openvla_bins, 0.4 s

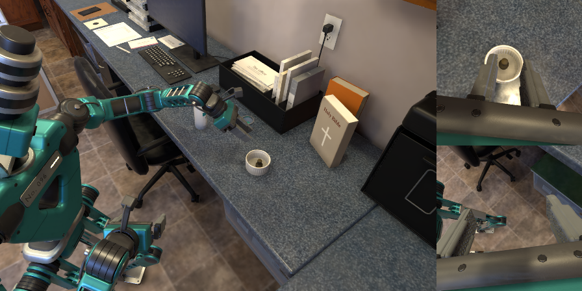R -193 191 740, 5 -9 99, 100 -1 -5, 94. L 96 -40 971, 72 57 40, -18 71 -68, 32. Camera 837, -1 -69 -72

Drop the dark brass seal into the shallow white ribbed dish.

128 128 128 128 128 128 255 126 125 126 128 128 128 87
